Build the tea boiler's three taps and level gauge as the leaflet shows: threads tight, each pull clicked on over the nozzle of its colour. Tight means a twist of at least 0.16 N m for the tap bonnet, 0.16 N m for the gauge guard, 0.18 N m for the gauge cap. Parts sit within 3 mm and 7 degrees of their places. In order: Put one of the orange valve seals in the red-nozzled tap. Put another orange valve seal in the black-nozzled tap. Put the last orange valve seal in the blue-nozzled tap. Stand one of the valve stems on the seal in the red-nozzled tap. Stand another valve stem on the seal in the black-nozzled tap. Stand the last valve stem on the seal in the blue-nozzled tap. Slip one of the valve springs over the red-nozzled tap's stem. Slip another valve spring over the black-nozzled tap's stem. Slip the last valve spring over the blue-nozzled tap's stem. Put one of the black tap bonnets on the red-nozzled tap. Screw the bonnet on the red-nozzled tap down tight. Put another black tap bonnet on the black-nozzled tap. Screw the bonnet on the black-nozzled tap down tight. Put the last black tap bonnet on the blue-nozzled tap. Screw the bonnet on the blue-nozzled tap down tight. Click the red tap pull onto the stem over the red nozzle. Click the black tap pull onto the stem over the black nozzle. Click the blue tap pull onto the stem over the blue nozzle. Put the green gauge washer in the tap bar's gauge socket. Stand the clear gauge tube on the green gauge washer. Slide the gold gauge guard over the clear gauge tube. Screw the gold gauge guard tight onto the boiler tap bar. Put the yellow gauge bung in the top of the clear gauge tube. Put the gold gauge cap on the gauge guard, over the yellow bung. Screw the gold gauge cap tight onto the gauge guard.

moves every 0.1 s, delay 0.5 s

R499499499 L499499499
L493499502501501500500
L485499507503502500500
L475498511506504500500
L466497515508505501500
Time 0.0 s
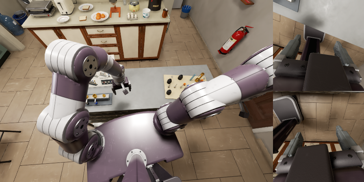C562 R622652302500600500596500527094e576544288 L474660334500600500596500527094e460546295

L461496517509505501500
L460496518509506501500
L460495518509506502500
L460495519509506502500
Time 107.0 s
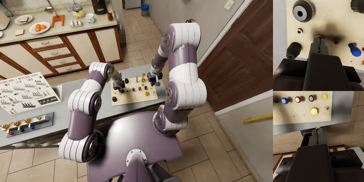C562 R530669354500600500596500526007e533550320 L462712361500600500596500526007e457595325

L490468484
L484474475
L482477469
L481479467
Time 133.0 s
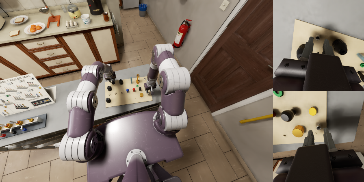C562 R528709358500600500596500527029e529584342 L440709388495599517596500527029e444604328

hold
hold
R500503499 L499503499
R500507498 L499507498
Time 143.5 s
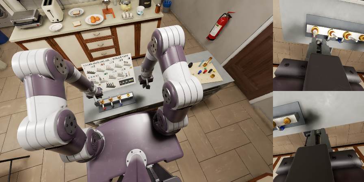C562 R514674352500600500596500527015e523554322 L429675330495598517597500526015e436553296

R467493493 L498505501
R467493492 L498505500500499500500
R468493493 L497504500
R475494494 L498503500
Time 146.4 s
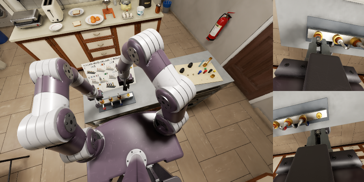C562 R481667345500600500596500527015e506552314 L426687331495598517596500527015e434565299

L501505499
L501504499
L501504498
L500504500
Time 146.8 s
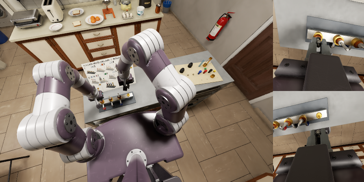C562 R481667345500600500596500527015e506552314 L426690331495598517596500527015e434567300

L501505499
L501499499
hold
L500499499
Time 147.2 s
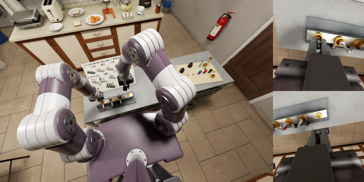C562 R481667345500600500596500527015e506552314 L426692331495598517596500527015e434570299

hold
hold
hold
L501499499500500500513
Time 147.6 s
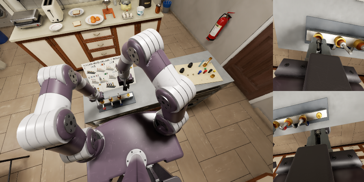C562 R481667345500600500596500527015e506552314 L426693331495598517596500527014e434571299

hold
L500499500
L500495500
L501488499
L501480498
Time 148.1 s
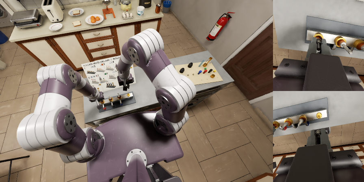C562 R481667345500600500596500527015e506552314 L426693331495598517596500527014e434571299

L501474498
R496500498 L499472499
R489502496 L497473499499500500503
R482503494 L491479496498500500500
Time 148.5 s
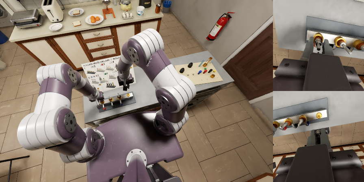C562 R481667345500600500596500527015e506552314 L426693331495598517596500527027e434570300

R476505493 L483486493497500499505
R472505492 L477490490496500499500
R470505492 L473493489495500498500
R471505491 L472493489496500498500
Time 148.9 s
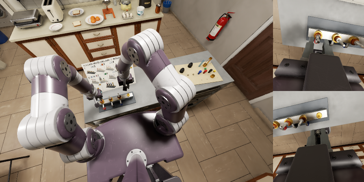C562 R480667345500600500596500527015e505553314 L426682331495598517596500527027e434559299

R471506491 L472493489496500499505
R472506492 L473493489496500500500
R472506492 L473494489495500499500
R473508493 L473493490495500499500
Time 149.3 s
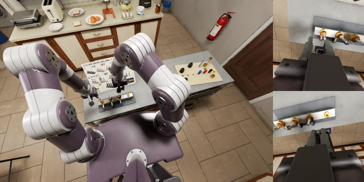C562 R470669342500600500596500527015e499556313 L419675328495599513596501527032e429552300

R476513493 L473493489496500500503
R483514494 L477494490496500500500
R489512496 L483495492
R495508498 L491497495498499500500
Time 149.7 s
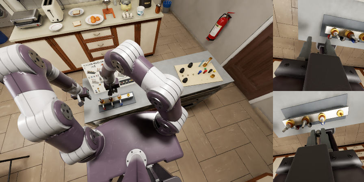C562 R457672339501600500596499527015e491561312 L407672324498600508596500526037e421551296

hold
hold
hold
hold
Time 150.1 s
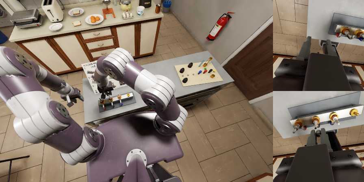C562 R447677336501600500596499527015e484567311 L396670320500600501596500526040e415551293

hold
R502499500 L502498500
R502499500
L502499500
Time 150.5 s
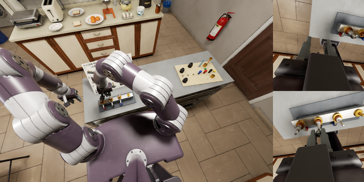C562 R445680336500600500596500527015e483569311 L393669319500600500596500527040e414551292

hold
hold
hold
R501500498
R501501498
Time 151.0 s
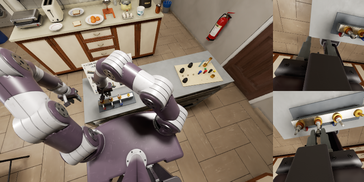C562 R445680336500600500596500527015e483569311 L393669319500600500596500527040e414551292

R501502499
R501503499
R501503499
R501504500
R501504500
R501504499
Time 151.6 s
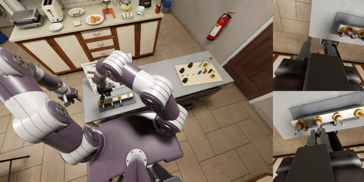C562 R445680336500600500596500527015e483569311 L393669319500600500596500527040e414551292

R501504499
R502505499
R502505499
R501504499
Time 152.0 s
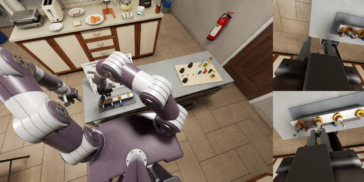C562 R445682336500600500596500527015e482571311 L393669319500600500596500527040e414551292

R501504499
R501504499
R502504500
R502505500
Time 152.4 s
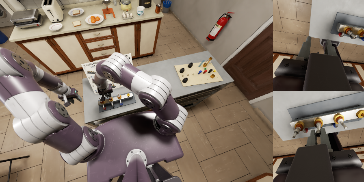C562 R445684336500600500596500527015e482572312 L393669319500600500596500527040e414551292

R501505499
R501504499
R501504499
R501504499
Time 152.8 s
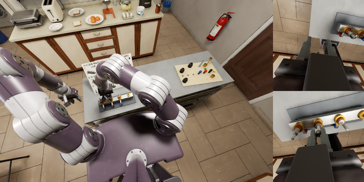C562 R445686336500600500596500527015e481574312 L393669319500600500596500527040e414551292

R501504499
R502505499
R502505500
R501504500
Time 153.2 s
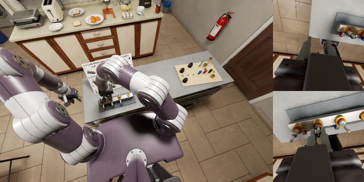C562 R445689336500600500596500527015e480576312 L393669319500600500596500527040e414551292

R501504499
R501504499
R501504499
R501499499
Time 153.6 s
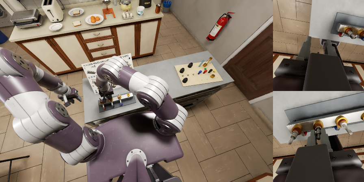C562 R445691336500600500596500527015e480578313 L393669319500600500596500527040e414551292

hold
hold
hold
hold
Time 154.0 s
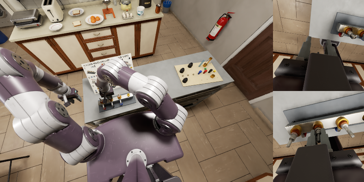C562 R445693336500600500596500527015e479579313 L393669319500600500596500527040e414551292

hold
R501499500500500500512
hold
hold
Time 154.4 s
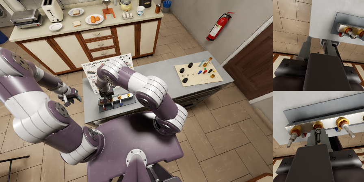C562 R445693336500600500596500527015e479579313 L393669319500600500596500527040e414551292

R501492499
R501482499
R502472499
R502464499500501500505
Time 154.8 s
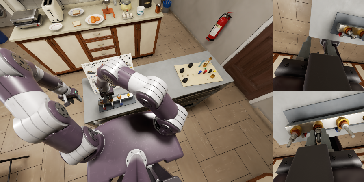C562 R445693336500600500596500527027e479579313 L393669319500600500596500527040e414551292

R510466502
R522474506500500499500
R531481510
R537485512 L502499500500500500504
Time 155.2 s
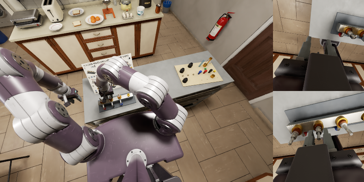C562 R445690336500600500596500527027e480577313 L393669319500600500596500527040e414551292

R539488514 L505499501
R539491515500500499503 L510499502
R540495516 L516499504
R540498518500500499497 L521500506
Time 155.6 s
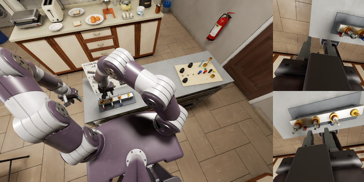C562 R449676337500600501596500526032e486566311 L393669319500600500596500527040e414551293

R540499520 L524500507
R539499520 L524500508500500500504
R539500519 L523499508
R539500519 L523499507501500500503
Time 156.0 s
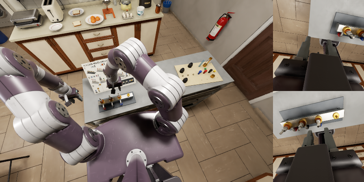C562 R465671343500600500596500526035e496559314 L395669320500600500596500527044e415551293

R539499519 L524500507
R540499519500500500503 L524500507
R540499519 L523500507
R539500519 L523500507500501499505
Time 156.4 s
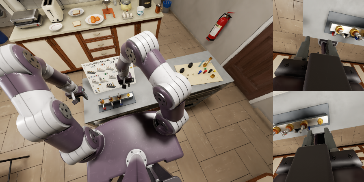C562 R481671352500600500596500527032e505557319 L404670323500600499596500527048e420550295

R539500519 L523500507
R539499519501500499503 L523500506500500500500
R538499519501500499503 L523500506
R539499519500500499497 L523499506500500499505
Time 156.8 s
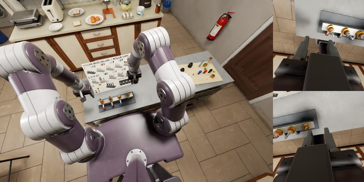C562 R497670360500600500596500527032e515556324 L414670327499600500596501527051e426550298

R539499519 L522499507
R538499519 L522500507
R531499515 L518500506501500500500
R523499510 L513499504
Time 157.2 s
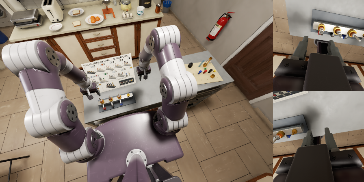C562 R514670369499600500596501527035e524557328 L424670330499600500596501527056e432550300

R513499506 L507499501
R504500501501501499503
R500499499 L500500499
R500499499500500499497
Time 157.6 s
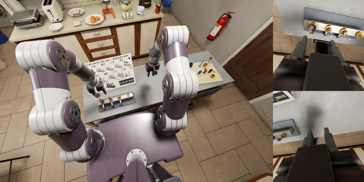C562 R530670377499600500596501527032e533559332 L434670333500600499596500527061e438551302

L500499499
hold
hold
hold
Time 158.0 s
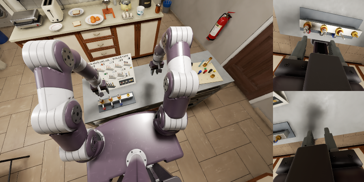C562 R536670380500600500596500526035e536561334 L437670335499600500596501527061e440551302

hold
R499499499501500500503
R498499499 L498499499
R498499498500500500497
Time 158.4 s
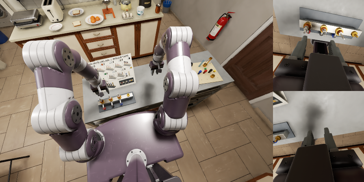C562 R537670380501600500596499526032e536561334 L438670335500600500596500527061e441551302

hold
L499500498
hold
L500499499
L500499499
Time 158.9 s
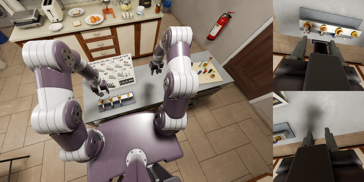C562 R536670381501600501596499526035e536561334 L437670335500600500596500527061e440551302

R500499499500500500503
hold
R500498499500500500497
hold
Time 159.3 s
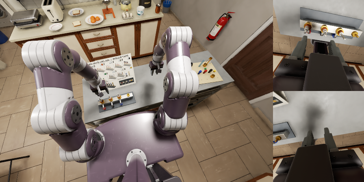C562 R536670380501600500596499526032e536561334 L437670335500600500596500527061e440551302

R500499499 B500498500
B500494500
B500488500
B500482500
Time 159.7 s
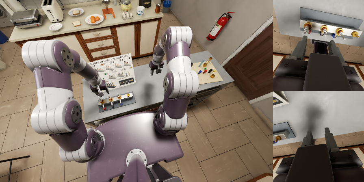C562 R536670380501600500596499526034e536561334 L437670335500600500596500527061e440551302

R503500499500500501503 B500476500
B501471500
R502500500500500500497 B501466500
B500461500
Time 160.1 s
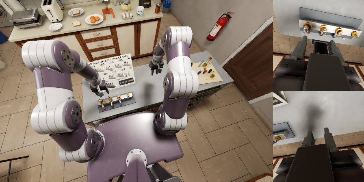C562 R537670381501600500596499526032e536561334 L438670335500600500596500527061e441551303

R501499499 B500456500
B501451500
B501447500
B501443499
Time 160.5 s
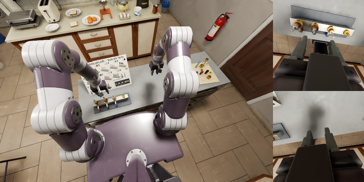C562 R536670380500600500596500526035e535561334 L437670335500600500596500527061e439551302

R501500500 B501440499
R500499499500500500503 B501437500
R500499499 B500435500
R501499499501500500497 B500433500
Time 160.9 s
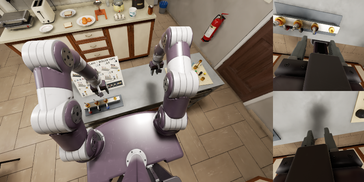C562 R537670380501600500596499526032e534561333 L437670335500600500596500527061e438551302

B501431500
B501429500
B501428500
B501428500
